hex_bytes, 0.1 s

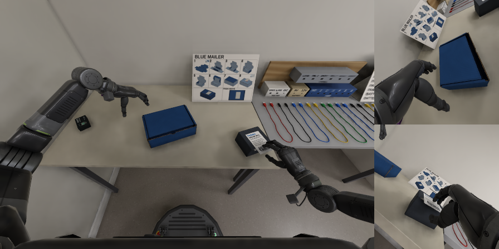R 363 531 289, -24 67 70, -22 -74 63, 36, tips 15 21 124, 24 73 126, 6 73 125, -10 40 66, -22 39 60. L -243 428 458, 0 100 1, -75 1 -67, 96, tips 15 12 123, 21 -106 124, 4 -106 125, -13 -107 122, -28 -104 102. Base. Head 0 49. Camera 1410, 0 76 64, 100 0 0

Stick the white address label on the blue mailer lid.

8058118028008008009E1800800800800800800800800800800800800800800800800800800800800800000800800800800800800800800800800800800800800800800800800800800
